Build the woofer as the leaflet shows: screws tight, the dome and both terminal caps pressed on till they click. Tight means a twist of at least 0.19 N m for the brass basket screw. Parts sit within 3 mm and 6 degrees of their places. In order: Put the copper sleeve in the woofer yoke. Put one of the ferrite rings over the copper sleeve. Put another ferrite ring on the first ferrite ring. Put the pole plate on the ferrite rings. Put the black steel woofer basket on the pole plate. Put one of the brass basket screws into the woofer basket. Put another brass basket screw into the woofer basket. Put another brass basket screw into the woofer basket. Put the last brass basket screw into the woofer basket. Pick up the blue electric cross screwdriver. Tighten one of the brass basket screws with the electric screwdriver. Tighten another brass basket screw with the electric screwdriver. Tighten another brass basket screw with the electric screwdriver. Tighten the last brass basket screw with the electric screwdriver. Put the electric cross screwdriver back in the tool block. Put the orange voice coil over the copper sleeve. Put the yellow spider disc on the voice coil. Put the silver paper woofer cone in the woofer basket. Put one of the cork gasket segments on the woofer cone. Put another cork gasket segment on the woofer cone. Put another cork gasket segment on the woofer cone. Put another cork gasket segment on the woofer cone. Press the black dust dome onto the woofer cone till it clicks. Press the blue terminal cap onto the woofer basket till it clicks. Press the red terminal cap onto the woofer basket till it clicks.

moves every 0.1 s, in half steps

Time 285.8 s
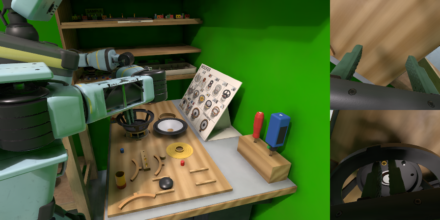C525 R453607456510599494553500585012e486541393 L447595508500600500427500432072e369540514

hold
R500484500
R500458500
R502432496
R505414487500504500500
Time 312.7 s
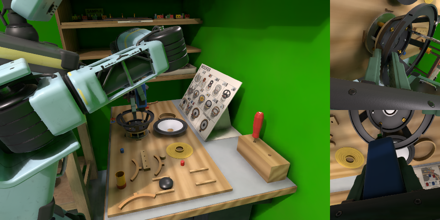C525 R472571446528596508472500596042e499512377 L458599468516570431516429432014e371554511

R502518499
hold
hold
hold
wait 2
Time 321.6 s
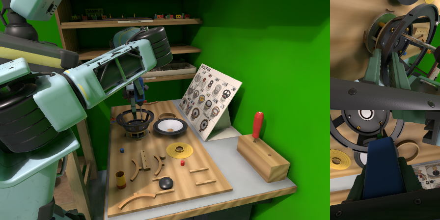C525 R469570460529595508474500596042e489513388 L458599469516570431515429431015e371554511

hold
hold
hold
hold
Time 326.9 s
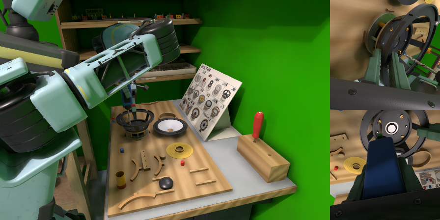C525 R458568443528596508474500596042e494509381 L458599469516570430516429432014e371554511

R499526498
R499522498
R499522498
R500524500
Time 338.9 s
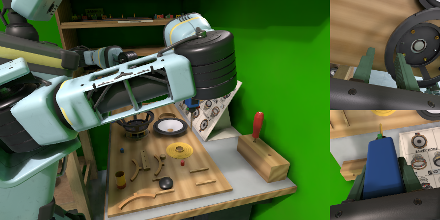C525 R526559413528596508470501595042e515514332 L457589474501600497523497403033e386536511

R598508459 L500500500
R595506459500502500500e502508467
R597506458502502499500e501506470 Le498492501
R599506457502502499500
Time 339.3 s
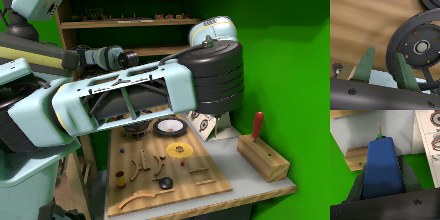C525 R547561404527596508471500596042e516517324 L457589474500600500523500403033e388535510

R599508457
R597506458501502497500
R597506460501502497500
R598508459
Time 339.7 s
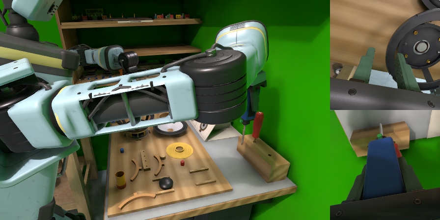C525 R569563394528596508472500596042e516520323 L457589474500600500523500403033e388534510

R594506460500502500500
R578506466
R558504475501502497500
R529500490
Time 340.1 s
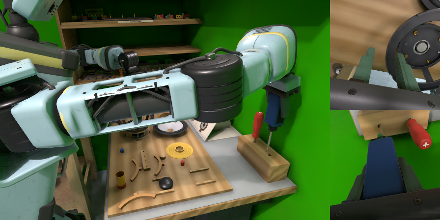C525 R586565387528596508473500596042e517522328 L457589474500600500523500403033e388534510

hold
hold
R498498501
hold
R500500500
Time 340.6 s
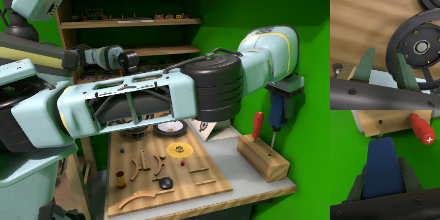C525 R587565386529596508473500596042e517522328 L457589474500600500523500403033e388534510

R498504501
R498518501
R500534500
R500546500
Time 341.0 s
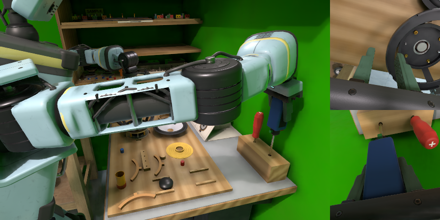C525 R587569386528596508473500596042e517524328 L457589474500600500523500403033e388535510

R499548498
R499550498
R500546500
R498536501
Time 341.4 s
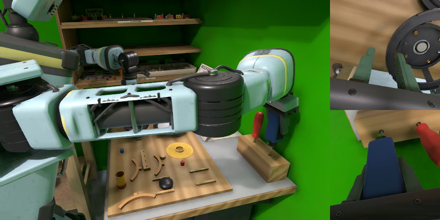C525 R587580386529596508473500596042e518529327 L457589474500600500523500403033e388535510

R498522501
R499508498
R499500498
hold
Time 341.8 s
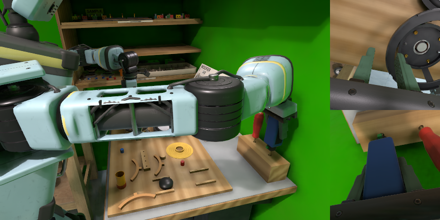C525 R587583386529595508473500596042e518530327 L457589474500600500523500403033e388534510

hold
R498500501500500500515
R498500501500500500514
hold
hold
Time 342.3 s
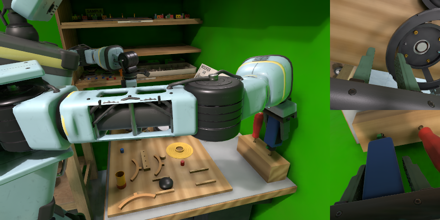C525 R587583386529595508473500596056e518530327 L457589474500600500523500403033e388534510

R500486500 L510496510
R500460500 L526488528
R500430500 L545480544
R500412500 L557476558
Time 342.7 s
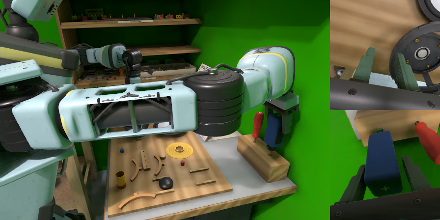C525 R587575386529595508473500596056e517527327 L462586479500600500523500403033e390534509

R488416501500504507500 L564474565
R466438499498510518500 L566472568
R443478498495518528500e496478512 L568472567
R424526499493524536500e499496506 L568472567
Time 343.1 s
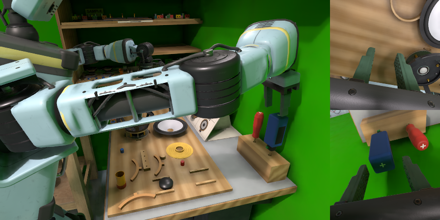C525 R582562386521598506479498598056e517520330 L474581491499600499523499403033e399531505

R431564499494522533500e504522499 L558476560
R453586498494516523500 L546480546
R474586498497508514500 L529488528
R490566500 L513492513503500498500
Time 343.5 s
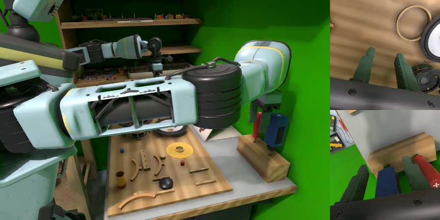C525 R570578386500600500493500600056e517526329 L486576503499600499523499403033e408529500

R497542499
R498518501 L498500501
R500504500
hold
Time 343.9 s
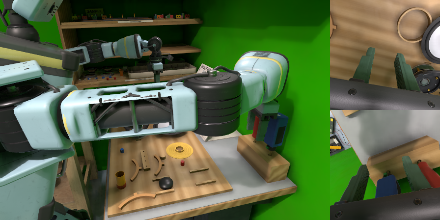C525 R569584386500600500493500600056e518529328 L486576503500600500523500403033e408529500

hold
B498502497
B493508490
B486517480
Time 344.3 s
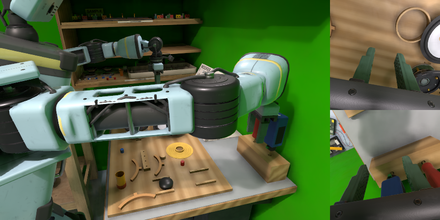C525 R567584383499600500495500600056e515529327 L486577502500600500521500402033e408529500

B481524471
B478529466
B477529466
B480526470
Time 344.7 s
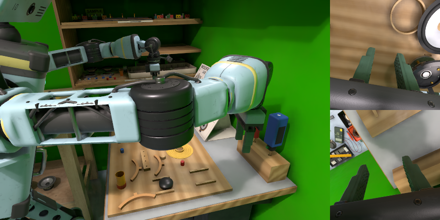C525 R552583370500600500505500600056e497529320 L483576497500600500511500401033e406529502

B485520476
B491511486
hold
hold
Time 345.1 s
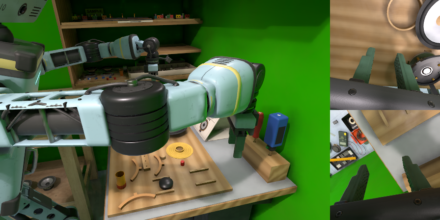C525 R546583366500600500508500600056e487529317 L482576495500600500507500400033e405529503

hold
hold
hold
hold
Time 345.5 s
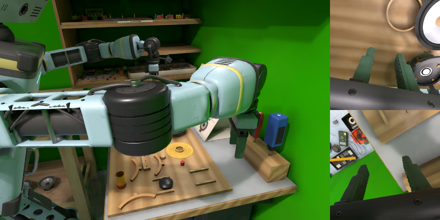C525 R547584366500600500508500600056e487529317 L483576495500600500507500400033e406529503

hold
hold
R472506502500504500486
R442512504500508500500
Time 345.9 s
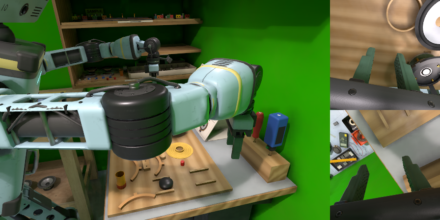C525 R543585366500600500510500599049e487529315 L483576495500600500507500400033e405529503

R421516501500510500500
R406520501500512500500
R400522503501512502500
R399522504501512502500
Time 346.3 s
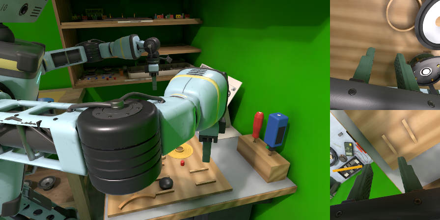C525 R523589367500600500519499598042e483530302 L483576495500600500507500400033e405529503

R400522503498512501500
R400522503498512501500
R399524504501514502500e487502470
R399524504501514502500
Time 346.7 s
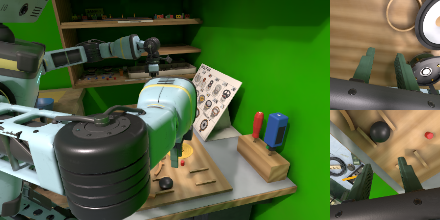C525 R501594367501600500528499596042e480532294 L483576495500600500507500400033e405529503

R400522503499512503500
R400522503499512503500
R401522505500512500500
R401522505500512500500
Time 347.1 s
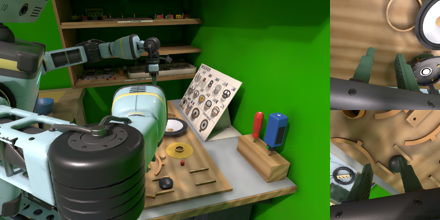C525 R480598368501600500537500593042e479534291 L483576495500600500507500400033e405529503

R400522503499512503500e505508511
R405522502499512503500e509508516
R422516503500510500500e508510519
R442512504500508500500e509510516
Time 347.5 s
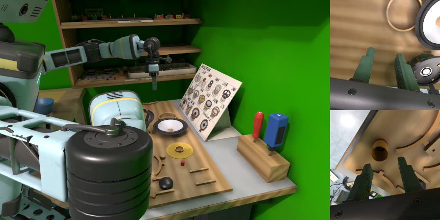C525 R461602369501600500545500590042e481536294 L483576495500600500507500400033e405529503

R470506502
hold
R500500500
hold
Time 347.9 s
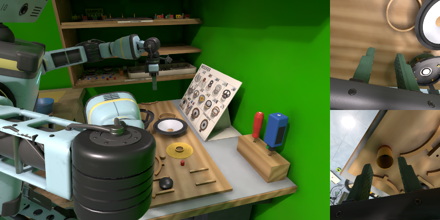C525 R459603369500600500546500589042e481537296 L483576495500600500507500400033e405529503

R500504500
R500524500
R500542500
R500538500
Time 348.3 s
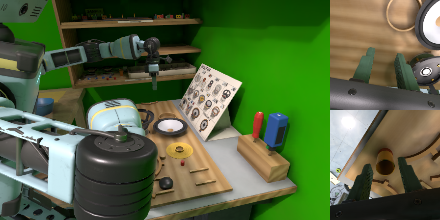C525 R458609369500600500545500589042e481540296 L483576495500600500507500400033e405529503

R501522502
hold
R500502500
R500500500500500500483
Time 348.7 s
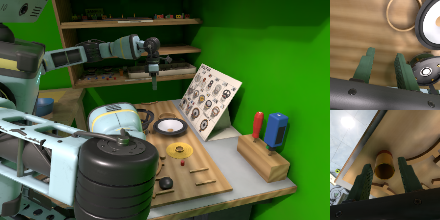C525 R459611369500600500545500589042e481541297 L483576495500600500507500400033e405529503

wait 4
R500500500500500500496
hold
hold
R499468498
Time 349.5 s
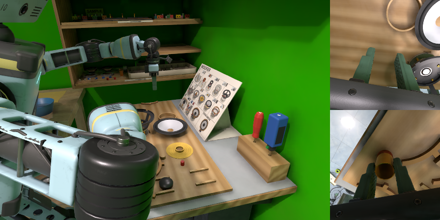C525 R459611369500600500546500589028e481541297 L483576495500600500507500400033e405529503

R499436503
R501414519e509452513
R500412536e516448538
R502428567e524458571
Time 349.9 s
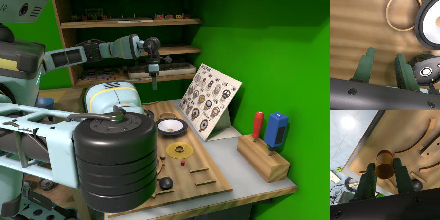C525 R459594373501600500546500589028e483532300 L483576494500600500507500400033e405529503

R505452591499502503500e526472598
R504472604e523482611
R503484610
R503490610502502499500
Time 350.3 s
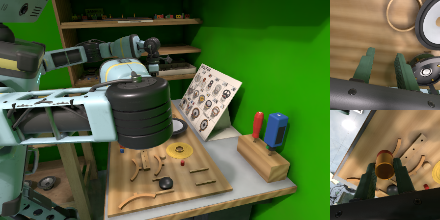C525 R459587394499600499546501589028e488528323 L483576495500600500507500400033e405529503

R504490609
R504490609502502499500
R504490609
R504492609e479492597
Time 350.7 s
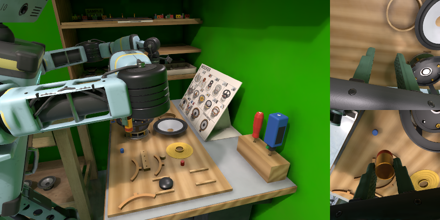C525 R460584418499600499548501588028e486527346 L483576495500600500507500400033e405529503

R504492609502502499500
R505494610
R505504606
R505532591
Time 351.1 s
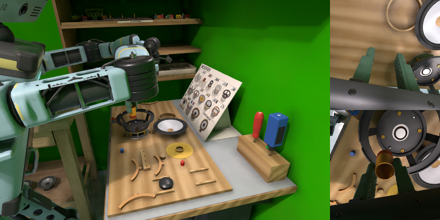C525 R461583442499600499549501587028e479527367 L483576495500600500507500400033e405529503

R504560570502502499500
R503568537
R504560509
R504538499
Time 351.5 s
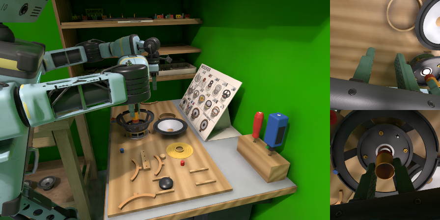C525 R461596451500600499549501587028e474534376 L483576495500600500507500400033e405529503

hold
hold
hold
R501502497501500502500
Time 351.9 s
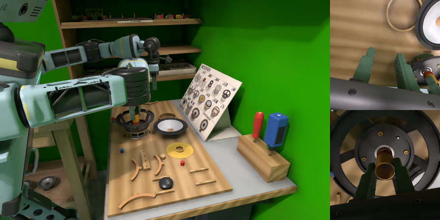C525 R461598451500600500549500587028e474535375 L483576495500600500507500400033e405529503

R501506497503500501500
R501518497503500501500
R500530500
R500532500
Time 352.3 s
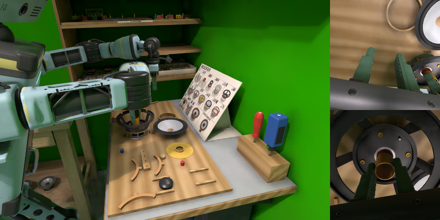C525 R461602451499600501549499587028e475537374 L483576495500600500507500400033e405529503

R500526500
R500514500
hold
hold
